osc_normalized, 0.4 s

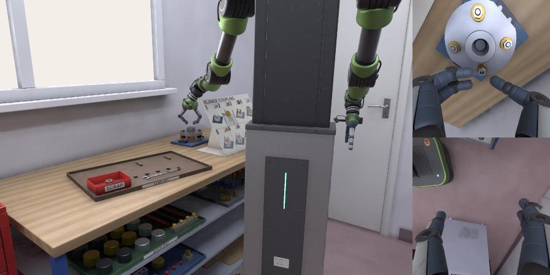R 600 -221 45, 0 0 -100, 100 0 0, 126, tips 0 -75 146, 12 74 147, -12 74 147. L 563 629 99, 0 0 -100, -34 94 0, 27, tips 0 23 130, 12 -21 131, -12 -21 130. Base. Camera -1059 -91 436, 91 35 -23, 36 -93 -1

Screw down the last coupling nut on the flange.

[0.000, 0.000, 0.000, 0.000, 0.000, 0.000, -1.00, 0.000, 0.000, 0.000, 0.000, 0.000, 0.000, 0.000, 0.000, 0.000, 0.058, -0.161, 0.064, -0.047, -0.019, 0.000, -0.55, 0.000, 0.201, 0.100, 0.000, -0.197, 0.098, 0.000, -0.197, 0.101, 0.000, 0.000, 0.000]
